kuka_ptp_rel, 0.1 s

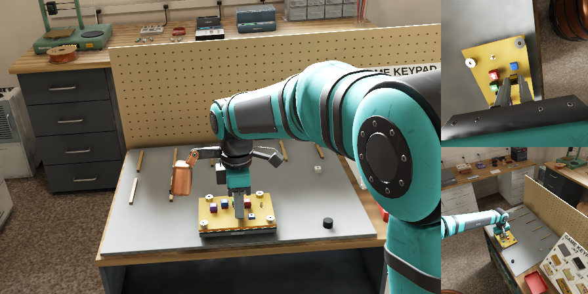R joints 5 9 106 0 64 -73, 715 -59 795, 0 1 -100, -92 38 0, 17. Base. Camera -30 287 1412, 81 -34 -49, -42 -91 -6

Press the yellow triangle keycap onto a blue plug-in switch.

PTP_REL {A1 -0.06, A2 0.00, A3 0.13, A4 0.00, A5 -0.13, A6 0.06}
GRIP(7.3)
